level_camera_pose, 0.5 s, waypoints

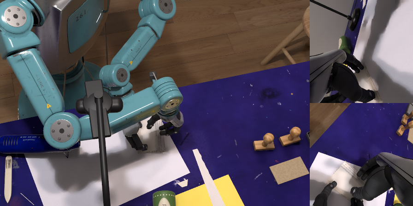R 87 1251 601, -51 86 -6, 86 51 5, 30, tips 15 24 124, 21 69 125, 4 69 125. L 39 1298 595, 43 90 0, -11 5 99, 60, tips 15 -10 124, 21 -85 125, 4 -85 125. Camera 2065, 6 88 48, 100 -7 0
R522813400449586494586551505030t500500500i500500500m500500500 L510825399543590500489505599060t500500500i500500500m500500500

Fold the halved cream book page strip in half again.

R521818400450586494586550504030 L510826399543590499489506599063t512503500
